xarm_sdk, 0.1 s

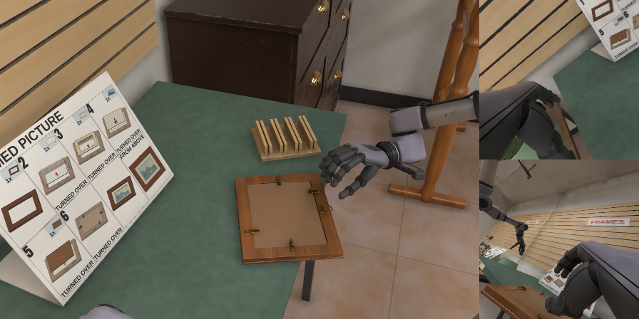R 320 -244 929, 50 70 -51, 41 33 85, 43, tips 15 19 124, 23 76 125, 5 77 125, -14 78 122, -35 78 110. L 592 424 989, 0 0 -100, -100 0 0, 96, tips 15 12 123, 26 -105 124, 5 -106 125, -16 -106 122, -40 -102 103. Camera 247 604 1667, 26 -74 -62, -94 -33 -1
right.set_servo_cartesian([320.0, -244.5, 929.1, 121.0, -7.2, 140.0])
right.set_gripper_position(377)
right.move_thumb(15.2, 18.9, 124.4)
right.move_index(23.1, 76.2, 125.4)
right.move_middle(5.0, 76.8, 125.4)
right.move_ring(-13.5, 77.8, 121.6)
right.move_little(-34.6, 78.1, 109.6)
left.set_servo_cartesian([592.5, 424.4, 989.2, 180.0, 0.0, -90.0])
left.set_gripper_position(850)
left.move_thumb(15.0, 11.9, 123.1)
left.move_index(25.9, -105.4, 124.4)
left.move_middle(5.0, -106.2, 125.3)
left.move_ring(-16.1, -106.3, 121.7)
left.move_little(-39.7, -102.0, 103.2)

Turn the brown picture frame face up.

right.set_servo_cartesian([310.0, -248.6, 917.0, 116.4, -8.0, 140.9])
right.set_gripper_position(408)
right.move_thumb(15.1, 16.1, 124.3)
right.move_index(23.5, 77.1, 125.4)
right.move_middle(5.0, 76.7, 125.4)
right.move_ring(-14.0, 77.6, 121.6)
right.move_little(-34.6, 77.9, 109.6)
left.set_servo_cartesian([592.6, 424.7, 989.3, 180.0, 0.0, -90.0])
